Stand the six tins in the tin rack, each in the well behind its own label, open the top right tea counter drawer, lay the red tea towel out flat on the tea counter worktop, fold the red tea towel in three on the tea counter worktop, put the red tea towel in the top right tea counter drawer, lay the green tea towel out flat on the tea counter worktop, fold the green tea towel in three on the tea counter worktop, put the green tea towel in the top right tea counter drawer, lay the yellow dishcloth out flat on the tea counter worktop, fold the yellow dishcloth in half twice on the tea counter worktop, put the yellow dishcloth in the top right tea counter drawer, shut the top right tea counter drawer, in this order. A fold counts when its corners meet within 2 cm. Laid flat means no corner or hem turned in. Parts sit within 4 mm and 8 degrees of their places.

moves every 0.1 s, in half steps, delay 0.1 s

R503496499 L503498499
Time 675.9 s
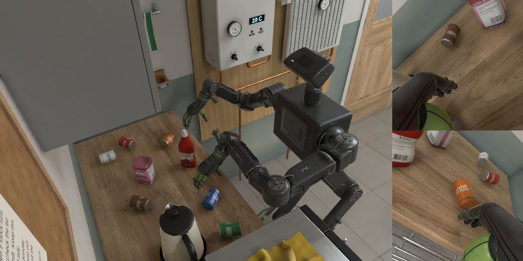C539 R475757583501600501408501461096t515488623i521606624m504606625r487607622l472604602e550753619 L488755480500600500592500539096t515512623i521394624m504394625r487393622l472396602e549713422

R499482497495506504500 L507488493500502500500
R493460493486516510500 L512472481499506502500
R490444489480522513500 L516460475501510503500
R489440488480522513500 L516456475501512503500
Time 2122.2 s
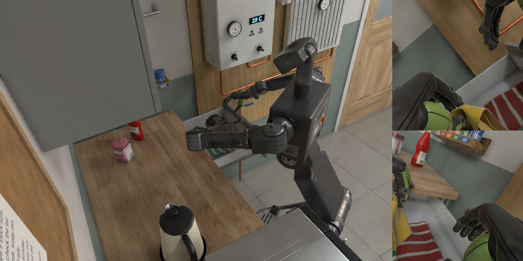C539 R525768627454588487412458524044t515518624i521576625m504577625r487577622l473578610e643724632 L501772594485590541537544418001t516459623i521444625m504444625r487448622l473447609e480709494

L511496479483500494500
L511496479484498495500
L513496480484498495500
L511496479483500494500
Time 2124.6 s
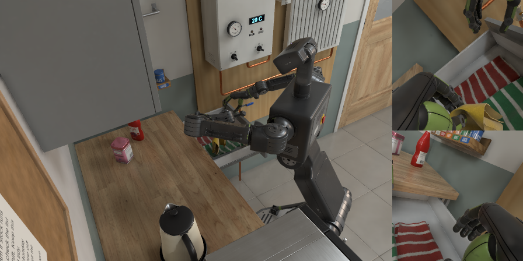C539 R525768627454588487412458524044t515518624i521576625m504577625r487577622l473578610e643724632 L507772583495599513541514410001t516459623i521444625m504444625r487448622l473447609e480694497

hold
hold
hold
hold
hold
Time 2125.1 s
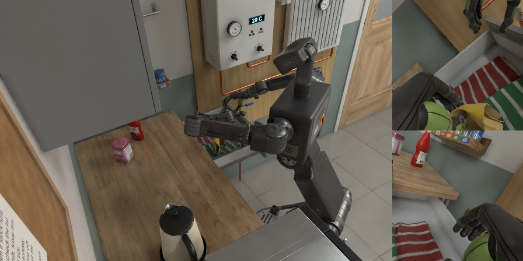C539 R525768627454588487412458524044t515518624i521576625m504577625r488577622l473578610e643724632 L506772583495599513541514410001t516459623i521444625m504444625r487448622l473447609e480694497

hold
hold
L499504502492500497500
L496510507483500494500
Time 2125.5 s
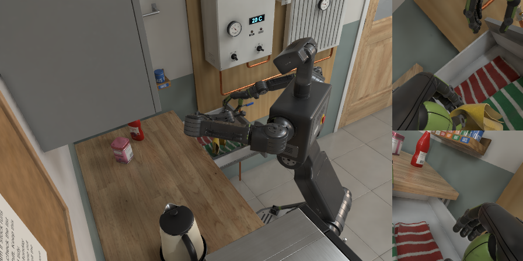C539 R525768626454588487412458524044t515518624i521576625m504577625r488577622l473578610e643724632 L507772583495599512541513410001t516459623i521444625m504444625r487448622l473447609e480693498

L494512510481500493500
L494510513481500493500
L493510512479500492500e515492533
L493510512482500491500e510506522
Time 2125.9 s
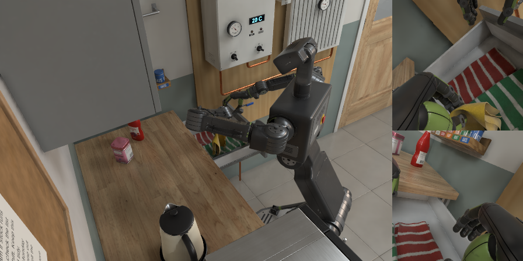C539 R525768627454588487412458524044t515518624i521576625m504577625r487577622l473578610e643724632 L506775585500600497541497409001t516459623i521444625m504444625r487448622l473447609e483690505

L492510514490500494500e504522512
L493510515495500497500e504526512
L492508516497500498500e507524516
L490506520498500499500e507522516
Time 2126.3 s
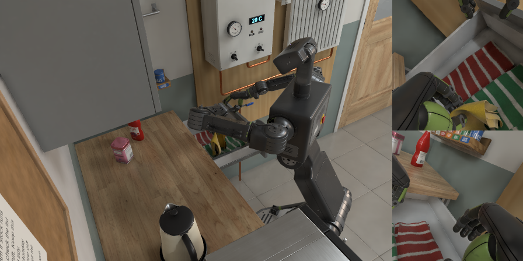C539 R525768626454588487412458524044t515518624i521576625m504577625r487577622l473578610e643724632 L504778589505599489540488409001t516459623i521444625m504444625r487448622l473447609e484694508

L488510519497500501500e508520517
L489510521496500500500
L490510520
L491510518498500499500
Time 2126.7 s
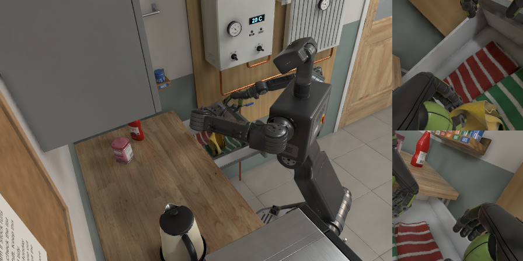C539 R525768627454588487412458524044t515518624i521576625m504577625r488577622l473578610e643724632 L501780594506599486540485410001t516459623i521444625m504444625r487448622l473447609e486698511

L490514515
L490514515
L490514515500500500500
L492514514498500499500
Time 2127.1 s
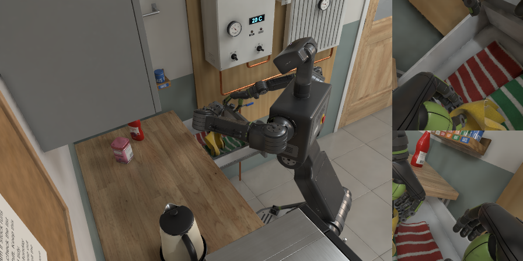C539 R525768627454588487412458524044t515518624i521576625m504577625r487577622l473578610e643724632 L499784598506599485540484410001t516459623i521444625m504444625r487448622l473447609e489701515

L496508507
hold
hold
hold
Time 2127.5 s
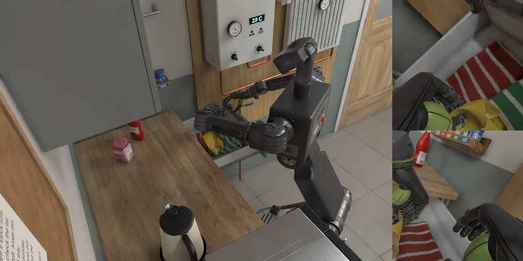C539 R525768627454588487412458524044t515518624i521576625m504577625r488577622l473578610e643724632 L499786600507599484540483410001t516459623i521444625m504444625r487448622l473447609e489702516

hold
hold
hold
hold
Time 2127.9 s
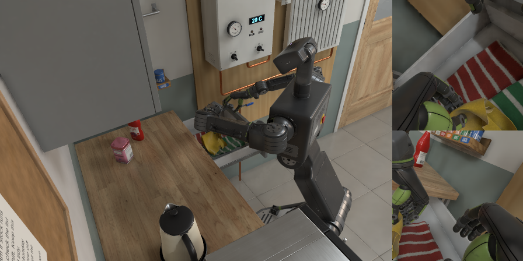C539 R525768627454588487412458524044t515518624i521576625m504577625r487577622l473578610e643724632 L498785599507599484540483410001t516459623i521444625m504444625r487448622l473447609e489702516

hold
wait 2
L497500505
L492500514
L489502517502498501500
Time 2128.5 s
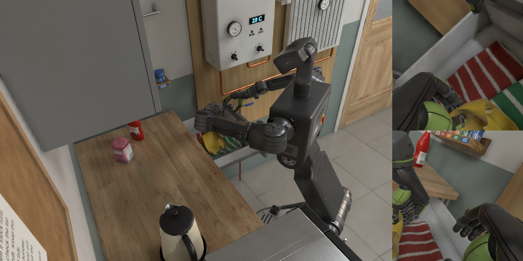C539 R525768626454588487412458524044t515518624i521576625m504577625r488577622l473578610e643724632 L498786600507599484540483410001t516459623i521444625m504444625r487448622l473447609e490703517

L489504517
L490504515504500500500
L490504515
L492506514503500502500
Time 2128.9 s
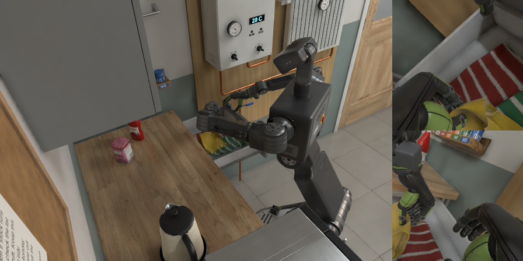C539 R525768627454588487412458524044t515518624i521576625m504577625r487577622l473578610e643724632 L495787605506599486541485410001t516459623i521444625m504444625r487448622l473447609e492706519

L492508514503500502500
L492510514503500502500
L493510512503500502500e511528505
L497506505
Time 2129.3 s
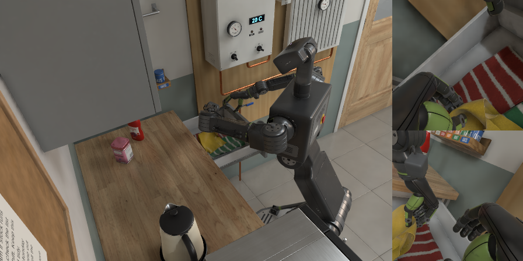C539 R525768627454588487412458524044t515518624i521576625m504577625r488577622l473578610e643724632 L493789608505599488541487410001t516459623i521444625m504444625r487448622l473447609e494710521

hold
L499498497
hold
hold
hold
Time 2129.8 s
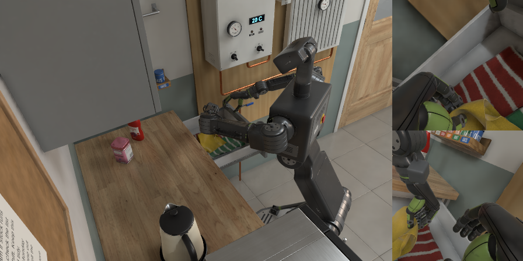C539 R525768627454588487412458524044t515518624i521576625m504577625r487577622l473578610e643724632 L493790609505599489541488410001t516459623i521444625m504444625r487448622l473447609e494711521

hold
L500502504
L495508511498500499500
L493510515e523528517
L494510513498500499500e523532517
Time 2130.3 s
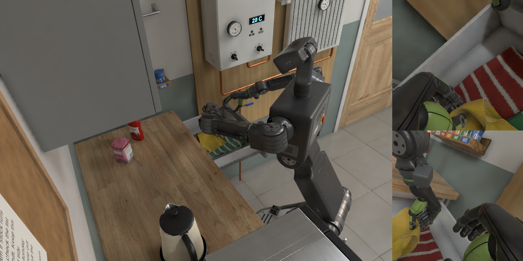C539 R525768627454588487412458524044t515518624i521576625m504577625r488577622l473578610e643724632 L492792612505599488541487410001t516459623i521444625m504444625r487448622l473447609e497714523

L493512512498500499500e526528519
L494510510498500499500e528526520
L494512510498500499500
L494512510498500499500
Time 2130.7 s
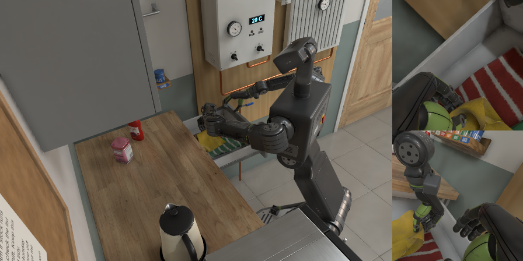C539 R525768627454588487412458524044t515518624i521576625m504577625r488577622l473578610e643724632 L490795615507599486541484410001t516459623i521444625m504444625r487448622l473447609e503719527

L495512511498500499500
L495512511498500499500
L495514511498500499500
L496512507497500501500
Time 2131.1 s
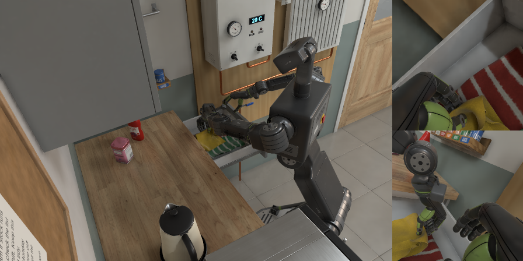C539 R525768627454588487412458524044t515518624i521576625m504577625r487577622l473578610e643724632 L489798618508598484540482410001t516459623i521444625m504444625r487448622l473447609e512722533

L500508500
hold
hold
hold
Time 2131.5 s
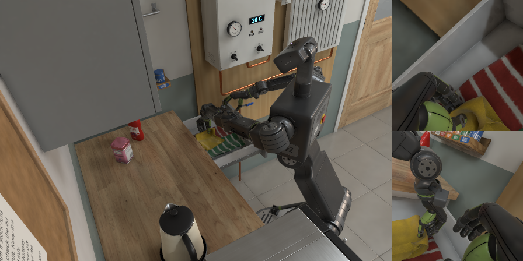C539 R525768627454588487412458524044t515518624i521576625m504577625r487577622l473578610e643724632 L489800619508598483540481410001t516459623i521444625m504444625r487448622l473447609e519723537

hold
hold
hold
R507496500502500501500 L497494501506500501500
R511496505503500502500 L497494505511500505500t500495498i499503499m500501499r500498500l500498500
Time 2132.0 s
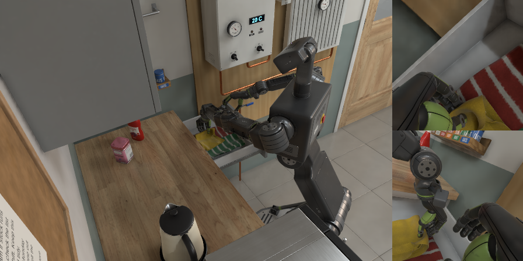C539 R525768627454588487412458524044t515518624i521576625m504577625r488577622l473578610e644724632 L488800619507598484540482410001t516459623i521444625m504444625r487448622l473447609e519723537

R515494507503500502500 L495496504515500507500t500506500i499495500m500494500r500491500l499491500
R515494507503500502500 L497496505516500508500t499508501i500494500l500492500
R516494505 L497494505516500508500t500522501i500482500m500484500r500483500l499481500
R515496507503500502500 L499492509516500505500t500519501i500484500m500484500l500482500e486510482
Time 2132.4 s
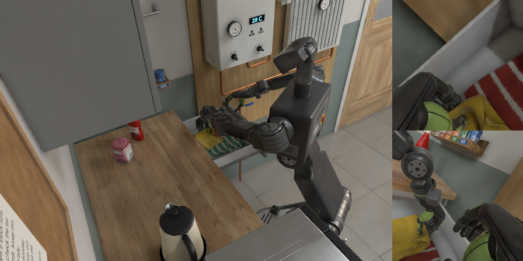C539 R528767629453587489413456523044t515518624i521576625m504577625r488577622l473578610e647721632 L487800621502600494541494409012t515466624i521439625m504438625r487440622l472439609e510724531

R515496507503500502500 L500492512514500504500r500489500e499514490
R513496506 L503494511511500505500i500496500r500492500l501494500
R509496501502500501500 L501494513511500505500
R504498498 L501496513511500505500l500499500
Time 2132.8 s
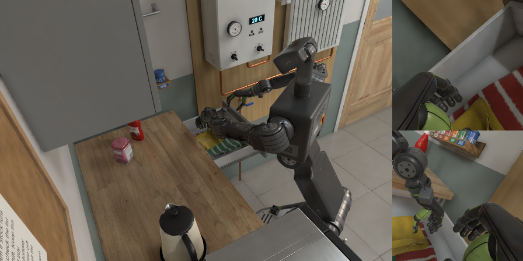C539 R531767631452587491414455522044t515518624i521576625m504577625r488577622l473578610e649718632 L486799625499600504541504409043t515482624i521424625m504424625r487425622l472422610e510726530

L501496513510500504500
L501496513508500505500
L503494514508500505500
L503494511510500504500
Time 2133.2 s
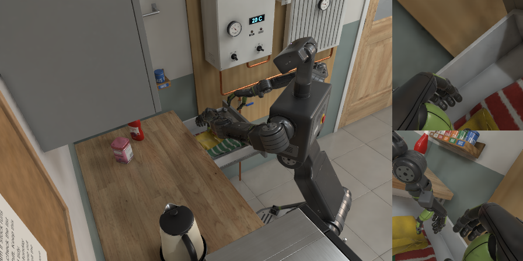C539 R531767631452587491414454522044t515518624i521576625m504577625r487577622l473578610e649718632 L486798629495599511541512409044t515483624i521424625m504423625r487423622l472421609e513727531

L500490507510500504500e506508499
L501482503510500504500e490506489
L500468496508500505500
L501456491510500506500
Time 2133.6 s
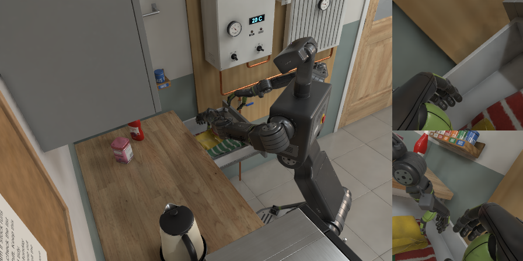C539 R531767631452587491414454522044t515518624i521576625m504577625r487577622l473578610e649718632 L486796631493598517540519410044t515483624i521424625m504423625r487423622l472421609e509727529

L507442485513500506500
L510436480514500504500
L507454485510500504500
L504482493
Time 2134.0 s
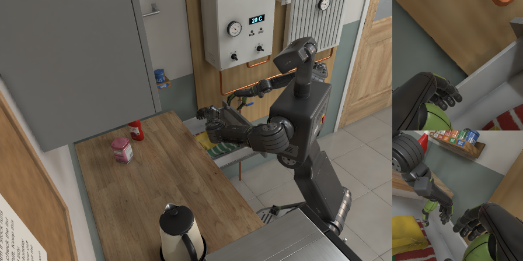C539 R531767631452587491414454522044t515518624i521576625m504577625r487577622l473578610e649718632 L487784629488596526540529413044t515483624i521424625m504423625r487423622l472421609e499725520

hold
hold
hold
hold
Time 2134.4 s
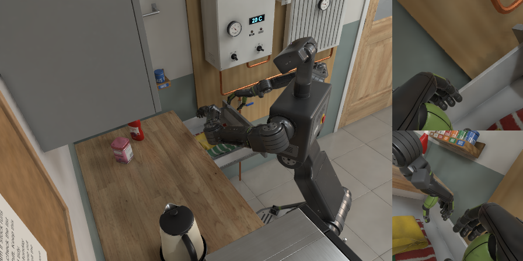C539 R531767631452587491414454522044t515518624i521576625m504577625r487577622l473578610e649718632 L487783629488596526539529413044t515483624i521424625m504423625r487423622l472421609e499725520

hold
R500496496 L501498494
hold
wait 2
L505498473495498497500
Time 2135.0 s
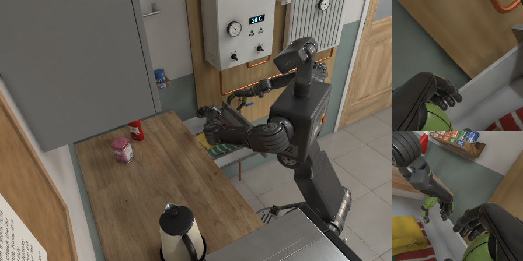C539 R531767631452587491414454522044t515518624i521576625m504577625r488577622l473578610e649718632 L487783629488596526539529413044t515483624i521424625m504423625r487423622l472421609e499725520

L510500450492494495500
L508502441490492494500
L509508444487494494500
L508510449487494494500e482492479
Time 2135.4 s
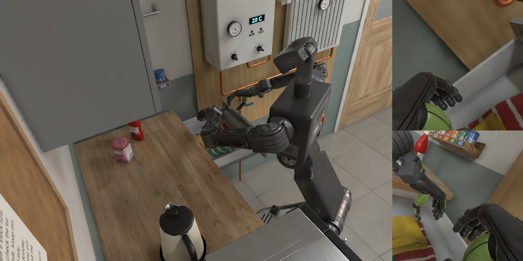C539 R531767631452587491414454522044t515518624i521576625m504577625r488577622l473578610e649718632 L489784619491598520544522413044t515483624i521424625m504423625r487423622l472421609e494726512

L508514453487494494500
L506522457488494493500
L505530458488496493500
R500498496 L504540460490496494500
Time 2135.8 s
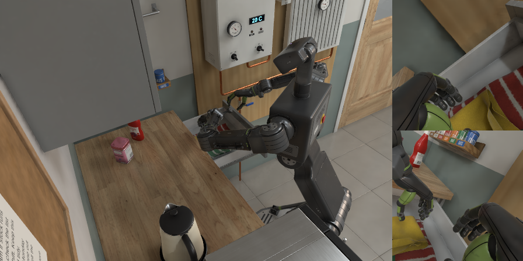C539 R531767631452587491414454522044t515518624i521576625m504577625r487577622l473578610e649718632 L490789609495599511548512413044t515483624i521424625m504423625r487423622l472421609e491726508

L502542466492496495500
L502526478493498496500
hold
L499498497
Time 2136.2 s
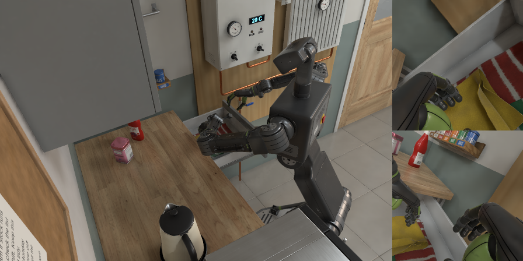C539 R531767631452587491414454522044t515518624i521576625m504577625r488577622l473578610e649718632 L491796603498600505550505414044t515483624i521424625m504423625r487423622l472421609e491728506

hold
hold
L501502498
L501506498498500499500
L503508499497498498500
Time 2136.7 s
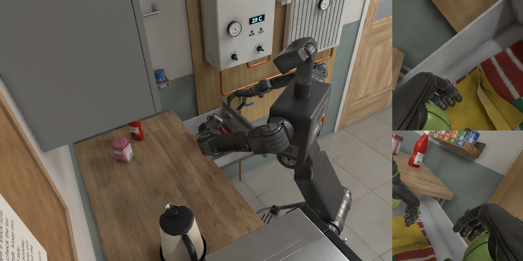C539 R531767631452587491414454522044t515518624i521576625m504577625r487577622l473578610e649719632 L491797604498600504550505414044t515483624i521424625m504423625r487423622l472421609e492729507

L503508499
L503508499497498501500
L503508499496498500500
L504508500497498498500
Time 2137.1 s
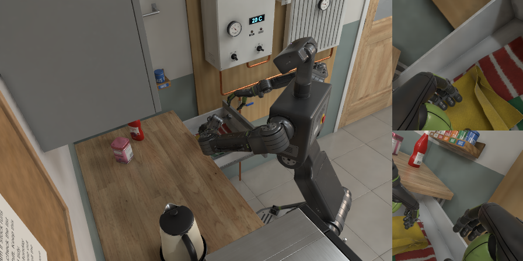C539 R531767631452587491414454522044t515518624i521576625m504577625r487577622l473578610e649719632 L491799604499600502552502414044t515483624i521424625m504423625r487423622l472421609e493729509

L504510500497498498500
L506508501497498498500
L504508500497498498500
L506506501497498498500
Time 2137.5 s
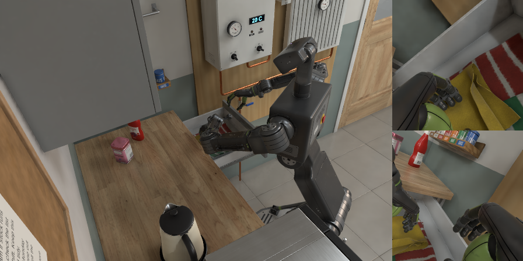C539 R531767631452587491414454522044t515518624i521576625m504577625r487577622l473578610e649719632 L492801605501600499553499415044t515483624i521424625m504423625r487423622l472421609e495730511

L505506503497500498500
L507504504497500498500
L506504501
L511504502498500499500
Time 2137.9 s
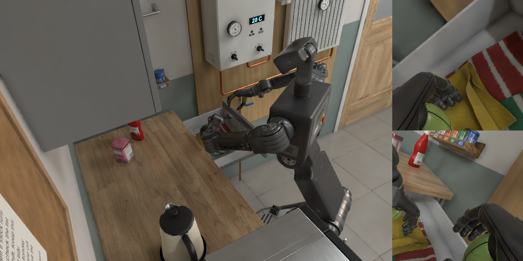C539 R531767631452587491414454522044t515518624i521576625m504577625r488577622l473578610e649719632 L493803606502600496553495416044t515483624i521424625m504423625r487423622l472421609e497731513

L510504504498500499500e509496513
L510500504498500499500
L510498504
L510498504
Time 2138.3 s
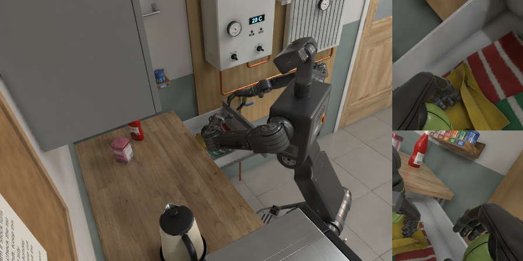C539 R531767631452587491414454522044t515518624i521576625m504577625r487577622l473578610e649719632 L495804607503600495553494416044t515483624i521424625m504423625r487423622l472421609e498730515

L510498504
L510498504
L512498503
L512496503
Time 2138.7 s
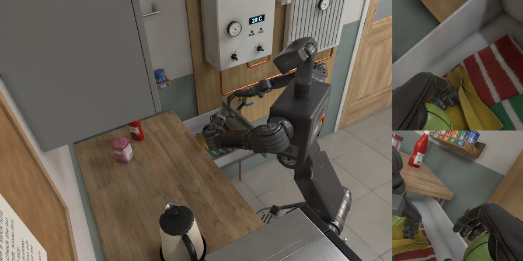C539 R531767631452587491414454522044t515518624i521576625m504577625r487577622l473578610e649719632 L497804608503600494553494416044t515483624i521424625m504423625r487423622l472421609e500731517

L511496505e510508506
L510496504e512512507
L510498504e512510507
L511498502e511508509
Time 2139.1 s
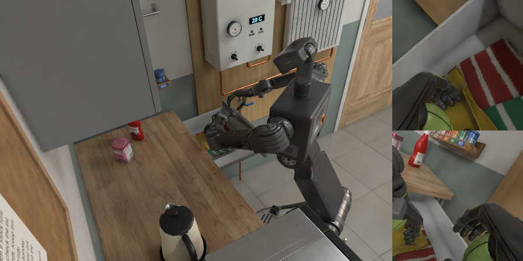C539 R531767631452587491414454522044t515518624i521576625m504577625r488577622l473578610e649719632 L500804609503600494553494416044t515483624i521424625m504423625r487423622l472421609e501732518

L512496503500500500500
L510494504
L510496504
L510494504
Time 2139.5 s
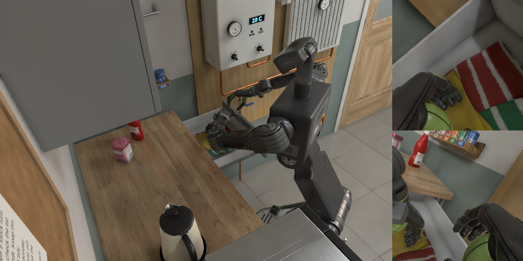C539 R531767631452587491414454522044t515518624i521576625m504577625r488577622l473578610e649719632 L502804611503600494553493416044t515483624i521424625m504423625r487423622l472421609e503733519

L510494504
L510494504
L510494504
L510494504
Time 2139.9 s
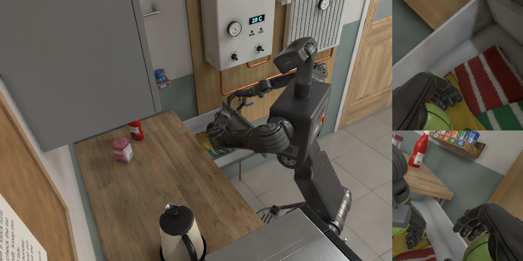C539 R531767631452587491414454522044t515518624i521576625m504577625r487577622l473578610e649719632 L504803612503600494553494416044t515483624i521424625m504423625r487423622l472421609e504733520

L508494503
hold
hold
hold
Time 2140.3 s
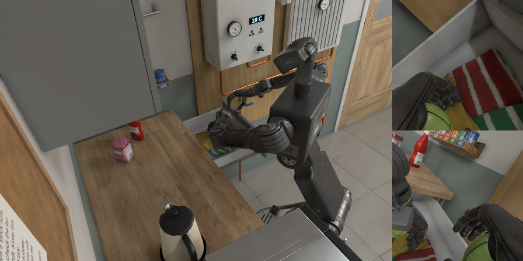C539 R531767631452587491414454522044t515518624i521576625m504577625r487577622l473578610e649719632 L505803613503600494553493416044t515483624i521424625m504423625r487423622l472421609e504733521

hold
L504476493505500503500
L507458485513500506500
L508460476520500513500
L512474470524500515500
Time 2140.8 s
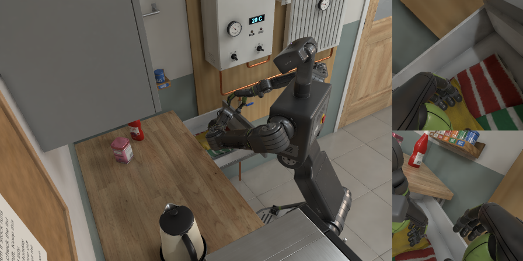C539 R531767631452587491414454522044t515518624i521576625m504577625r487577622l473578610e649719632 L506796611498600503553504415044t515483624i521424625m504423625r487423622l472421609e499732515

L517484461527500517500
L518488457529500518500e482526446
L519496455527498517500
L518502457527498517500
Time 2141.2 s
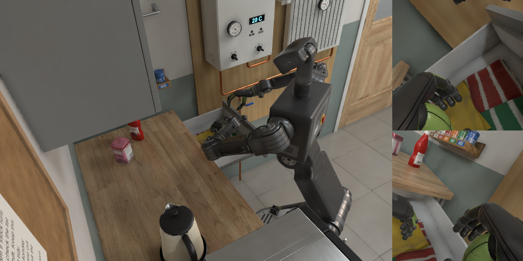C539 R531767631452587491414454522044t515518624i521576625m504577625r488577622l473578610e649719632 L508794603485596523552527419044t515483624i521424625m504423625r487423622l472421609e495738503

L517508458527496517500
L515512460524496518500
L510508473517498511500
hold
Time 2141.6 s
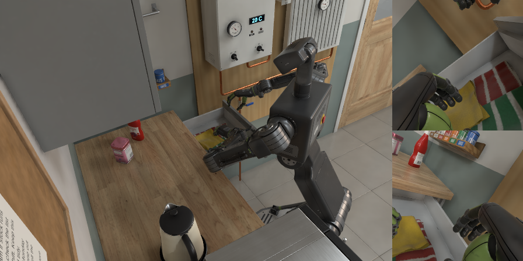C539 R531767630452587491414454522044t515518624i521576625m504577625r487577622l473578610e649719632 L511795596474589538550546427044t515483624i521424625m504423625r487423622l472421609e497746494

L501500498502500501500
hold
hold
Le497492508
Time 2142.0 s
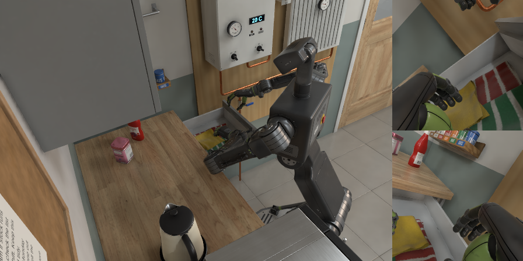C539 R531767631452587491414454522044t515518624i521576625m504577625r487577622l473578610e649719632 L511795597474588539550547427044t515483624i521424625m504423625r487423622l472421609e498746494

Le487474520
Le480456532
Le477446540
Le481442542
